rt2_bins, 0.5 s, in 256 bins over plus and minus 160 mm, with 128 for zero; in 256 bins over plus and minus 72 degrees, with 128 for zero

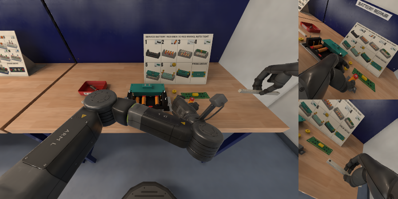R 476 -454 152, 0 0 -100, 100 0 0, 7, tips 15 35 124, 24 57 125, 6 56 125, -10 43 56, -22 42 51. L 471 -179 95, 67 -60 -44, -67 -75 0, 26, tips 15 -18 124, 15 -75 125, 7 -44 74, -10 -41 66, -21 -39 60. Base. Head 0 36. Camera 164 -5 413, 70 0 -71, 0 -100 0

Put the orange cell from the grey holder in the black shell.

0 128 128 128 128 128 128 255 128 128 128 128 128 128 128 128 128 128 128 128 128 128 128 128 127 108 126 127 131 186 128 128 128 128 128 128 128 128 128 128 128 128 128 128 128 128 128 128 128 128
